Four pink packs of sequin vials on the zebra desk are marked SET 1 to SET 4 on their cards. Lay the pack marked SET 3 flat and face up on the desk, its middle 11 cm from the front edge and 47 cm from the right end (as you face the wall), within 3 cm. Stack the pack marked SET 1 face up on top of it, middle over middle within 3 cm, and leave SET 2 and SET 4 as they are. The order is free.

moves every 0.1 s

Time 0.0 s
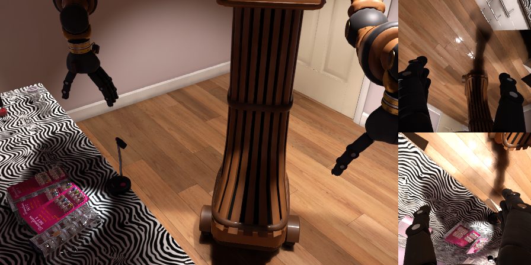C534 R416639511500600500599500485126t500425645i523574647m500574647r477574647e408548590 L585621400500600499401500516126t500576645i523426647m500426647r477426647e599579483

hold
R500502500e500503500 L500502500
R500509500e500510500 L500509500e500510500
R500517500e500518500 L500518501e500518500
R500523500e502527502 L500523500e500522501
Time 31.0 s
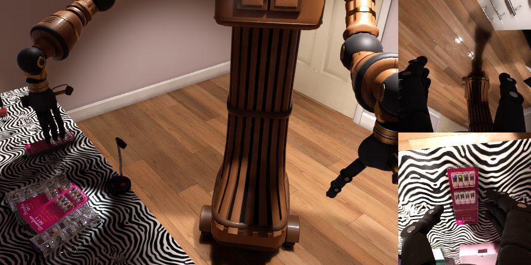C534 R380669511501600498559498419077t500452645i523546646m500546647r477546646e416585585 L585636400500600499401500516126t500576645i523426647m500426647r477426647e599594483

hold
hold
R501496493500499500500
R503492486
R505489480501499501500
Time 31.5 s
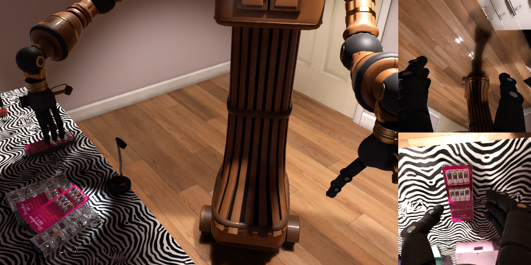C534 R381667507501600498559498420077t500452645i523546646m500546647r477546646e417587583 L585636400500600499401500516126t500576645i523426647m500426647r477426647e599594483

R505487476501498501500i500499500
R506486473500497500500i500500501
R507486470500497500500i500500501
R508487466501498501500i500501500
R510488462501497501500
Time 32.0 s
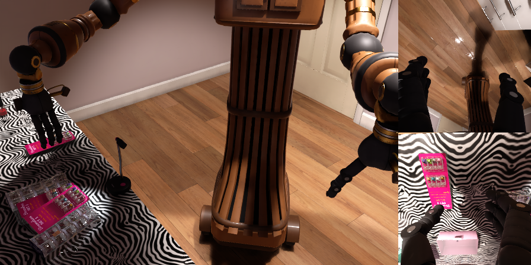C534 R385659490500600499563499423077t500452645i523546647m500546647r477546646e422595569 L585636401500600499401500516126t500576645i523426647m500426647r477426647e599594483

R512490458501496501500t500504500i500498499m500498500r500498500
R513492456501495501500t500500501i500501500m500499500r500499500
R513492456501495502500t500501500i500499500
R513492456501495502500
R514493457501495502500
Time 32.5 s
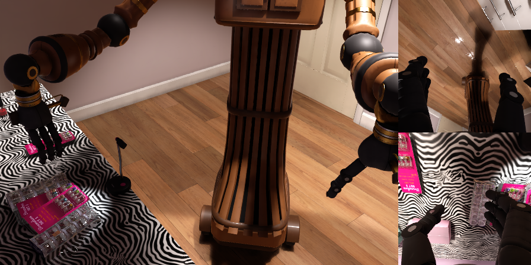C534 R392655465499600501570502429074t500453645i523546647m500545647r477545646e433600543 L585636400500600499401500516126t500576645i523426647m500426647r477426647e599594483

R514495458501495502500
R515498460501495502500
R516499462502495502500
R516499464502496502500
R517500467501497502500
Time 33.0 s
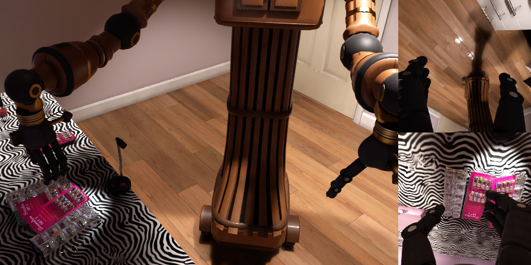C534 R401654444496600505576506436074t500453645i523545647m500545647r477545646e445592518 L585636400500600499401500516126t500576645i523426647m500426647r477426647e599594483

R517500472501497502500
R515500475501497502500
R512501479500498502500
R510502484500498502500
R505501492
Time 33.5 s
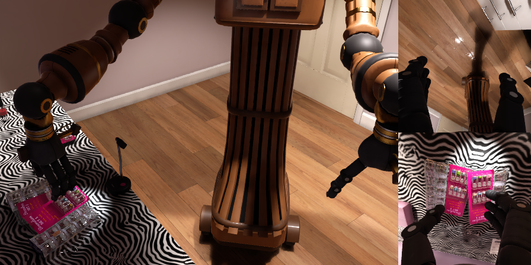C534 R409655433492600506579510439074t500453645i523545647m500545647r477545646e452579504 L585636400500600499401500516126t500576645i523426647m500426647r477426647e599594483

R502499497
hold
hold
hold
L500501500
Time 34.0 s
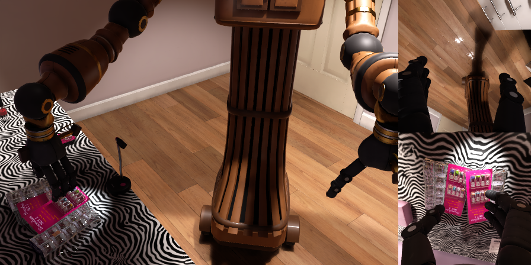C534 R409655432492600506579510439074t500453645i523545647m500545647r477545646e453578503 L585636400500600499401500516126t500576645i523426647m500426647r477426647e599594483

Re499504501 L500503500
Re499510503 L500505501e500506500
Re499514504 L500507501e500509500
Re499516504 L500509500e500511500
R500499501e499517503 L500511500e500512500
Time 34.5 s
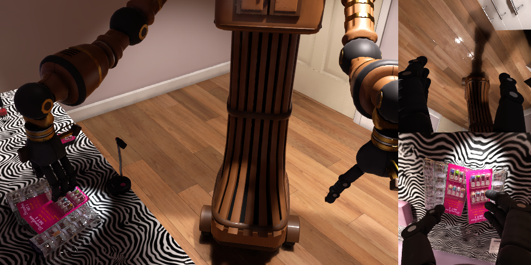C534 R409655433492600506579510439074t500453645i523545647m500545647r477545646e452583504 L585640400500600499401500516126t500576645i523426647m500426647r477426647e599597483

Re498518503 L501513500e500513499
R500498500e498519503 L500515500e500516500
Re498519502 L500516500e500518500
Re498519501 L500517501e500519500
Re498519501 L500519500e500520500
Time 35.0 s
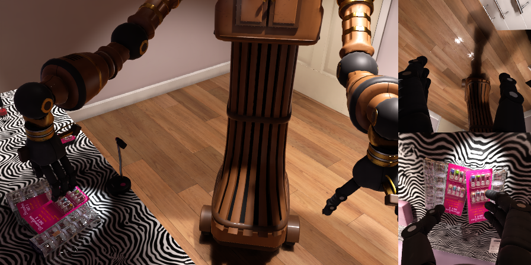C534 R409655432492600506579510439074t500453645i523545647m500545647r477545646e452594506 L585650400500600499401500516126t500576645i523426647m500426647r477426647e599606483

Re498519501 L500520500e500521500
Re498518500 L500520500e500521500
Re498517499 L500521501e500521500
Re498516499 L500521501e500521501
Re498515499 L500521500e500520500
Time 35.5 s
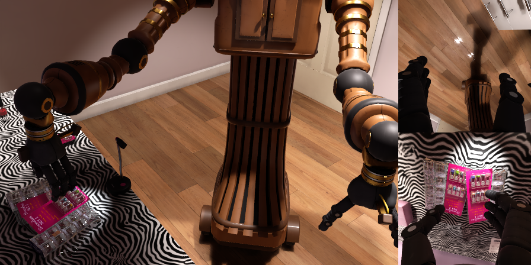C534 R409655432492600506579510439074t500453645i523545647m500545647r477545646e450605506 L585662400500600499401500516126t500576645i523426647m500426647r477426647e599618483

Re498515498 L500521500e500520500
Re498515498 L500520500e500521500
Re498514497 L500519501e500521500
Re498513497 L500518501e500520500
Re499513497 L500518500e500519500
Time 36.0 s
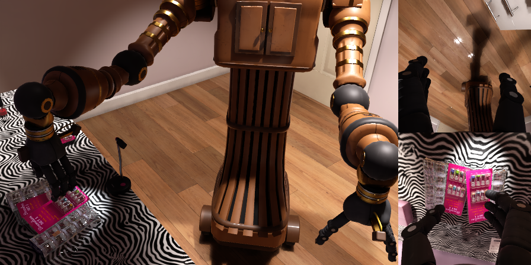C534 R409655433492600506579510439074t500453645i523545647m500545647r477545646e450613505 L585673400500600499401500516126t500576645i523426647m500426647r477426647e599629483

Re499513497 L501516500e500519499
R500500500e499511497 L501514500e500518500
Re499508498 L500512500e500514500
Re499506498 L500511500e500511500
Re499505498 L500509501e500509500
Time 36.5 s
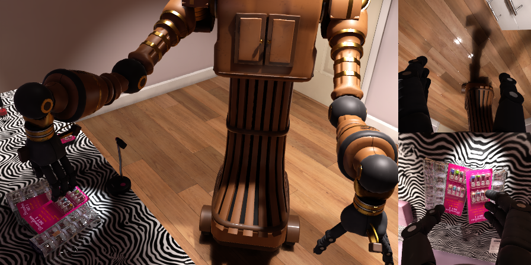C534 R409655433492600506579510439074t500453645i523545647m500545647r477545646e449619504 L585680400500600499401500516126t500576645i523426647m500426647r477426647e599638483

L500507501
R500500500e500503499 L500504500e500505500
L500502500
hold
hold
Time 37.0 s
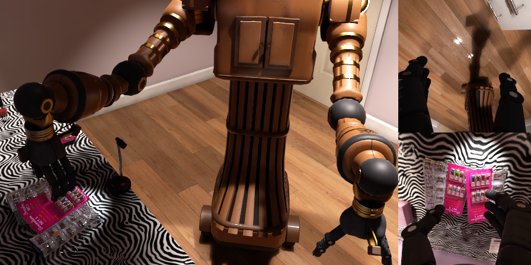C534 R409655432492600506579510439074t500453645i523545647m500545647r477545646e449620504 L585682400500600499401500516126t500576645i523426647m500426647r477426647e599640483

hold
R502501497m500499500r500499500
R503502494501500501500t500501500
R504502491502500502500t500504500i500498500m500498500r500498500
R505503489502500502500t500502500
R505504490502500503500t500504500i500498500m500498500r500498500
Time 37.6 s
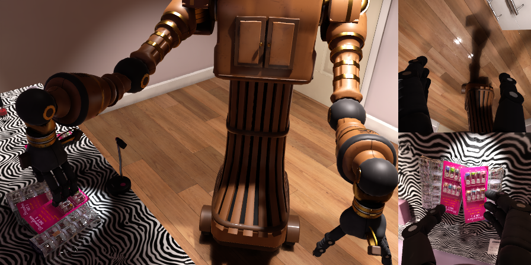C534 R410656429490599508579513439071t500455645i523544647m500544647r477544646e452616500 L585682400500600499401500516126t500576645i523426647m500426647r477426647e599640483

R506505491502500503500t500501500i500499500m500499500r500499500
R506506492502500503500i500499500
R506508494502499503500t500499500
R505509496502499503500
R504509496501500502500t500500501i500499500m500499500r500499500
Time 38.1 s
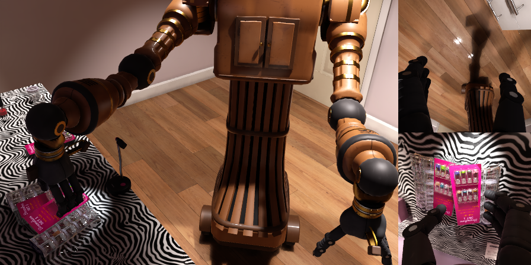C534 R413661425484598512578520441070t500456645i523543647m500543647r477543646e456612496 L586682400500600499401500516126t500576645i523426647m500426647r477426647e599640483

R503508497501500502500t500500501
R502507499t500501500
hold
hold
R500500501
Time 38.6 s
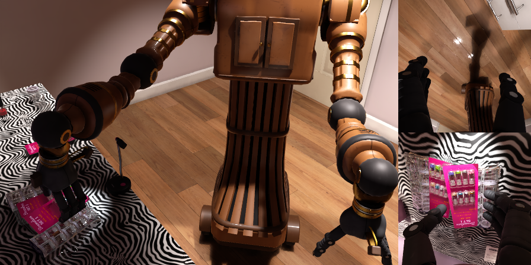C534 R414663424482598513578522441068t500457645i523543647m500543647r477543646e458611495 L585682400500600499401500516126t500576645i523426647m500426647r477426647e599640483

Rt500499500
hold
R500500500
R500501500
R499503501
